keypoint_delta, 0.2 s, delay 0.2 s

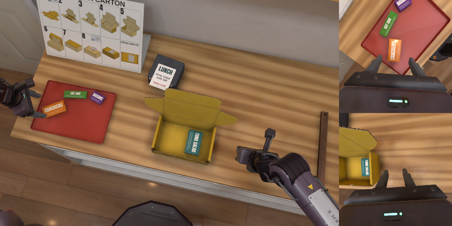R 261 1003 199, -5 92 40, 98 13 -16, 40. L -492 1050 381, 29 95 11, 37 0 -93, 76. Base. Camera 2023, 0 95 32, 100 0 0

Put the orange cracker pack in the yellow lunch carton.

R500500500500500501500500501 L513550509 B500500500
